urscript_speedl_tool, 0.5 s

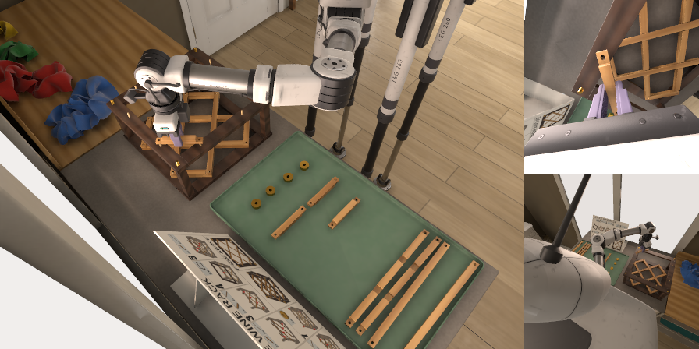R -243 747 599, 0 100 0, 1 0 100, 15. Base. Camera 934, -3 84 54, 100 4 0

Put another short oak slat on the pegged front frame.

speedl(in_tool([0.001, -0.001, 0.030, 0.00, 0.00, 0.00]), a=5)
rq_move(187)
set_base([0.000, 0.000, 0.000])
